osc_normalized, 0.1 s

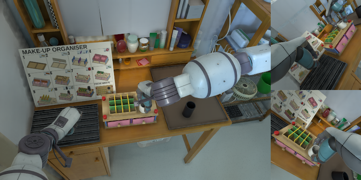R 635 195 882, -3 1 -100, 99 -14 -3, 42, tips 22 25 153, 34 86 155, 9 88 155. L 652 503 890, 39 -13 -91, -66 65 -38, 2, tips 21 -42 153, 24 -75 155, 9 -54 93. Base. Camera 223 442 1605, 55 -26 -79, -39 -92 4

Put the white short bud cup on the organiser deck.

[0.002, -0.001, 0.006, 0.000, 0.000, 0.000, 0.28, -0.001, -0.007, 0.002, 0.002, 0.006, 0.002, 0.000, 0.006, 0.002, 0.000, 0.000, 0.000, 0.000, 0.000, 0.000, 0.96, 0.000, 0.000, 0.000, 0.000, 0.000, 0.000, 0.000, 0.000, 0.000, 0.000, 0.000, 0.000]
